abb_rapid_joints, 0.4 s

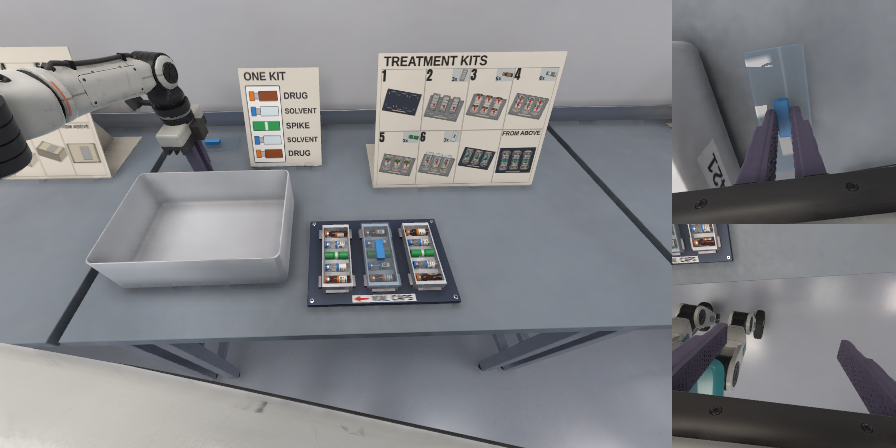R joints 147 72 -105 119 -54 115 -127, 290 -329 322, 0 0 -100, 0 -100 0, 128. L joints 90 39 -110 41 105 -77 99, 597 434 21, 0 0 -100, 99 15 0, 15. Torso joints 386. Base. Head 10 52. Camera 144 13 487, 60 11 -79, 17 -98 0
T_ROB_R: MoveAbsJ [146.8,72.4,-104.7,119.0,-54.2,115.5,-127.3], vmax, fine, tool0;
T_ROB_R: g_MoveTo 128.0;
T_ROB_L: MoveAbsJ [89.8,38.7,-109.8,41.4,105.2,-76.8,99.4], vmax, fine, tool0;
T_ROB_L: g_MoveTo 14.8;
Set_torso [385.7];
Set_base [0.0,0.0,0.0];
Set_head [10.0,52.1];

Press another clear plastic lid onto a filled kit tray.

T_ROB_L: MoveAbsJ [95.0,40.4,-108.6,44.3,103.8,-82.1,100.8], vmax, fine, tool0;
T_ROB_L: g_MoveTo 6.8;
Set_base [0.1,-0.1,0.0];
